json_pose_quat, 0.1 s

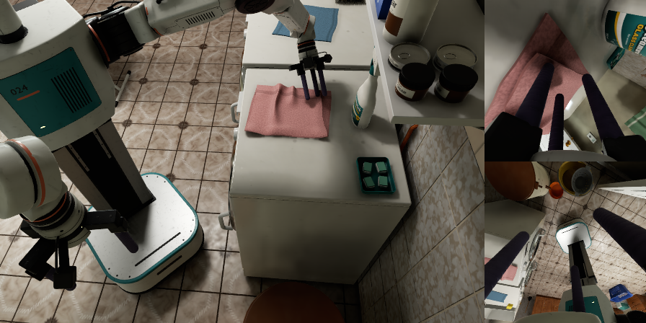R 590 -97 1212, 0 -1 -100, 41 -91 0, 116. L 376 748 890, 64 -26 -72, 76 26 59, 55. Camera 951 -16 1789, -48 33 -81, 64 77 -5
{"right": {"position": [0.590, -0.097, 1.212], "rotation": [0.002, 0.978, 0.209, -0.002], "gripper": 0.116}, "left": {"position": [0.376, 0.748, 0.890], "rotation": [0.357, 0.599, 0.707, 0.116], "gripper": 0.055}}

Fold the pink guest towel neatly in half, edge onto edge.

{"right": {"position": [0.591, -0.097, 1.212]}, "left": {"position": [0.378, 0.751, 0.888], "rotation": [0.357, 0.599, 0.707, 0.115]}}
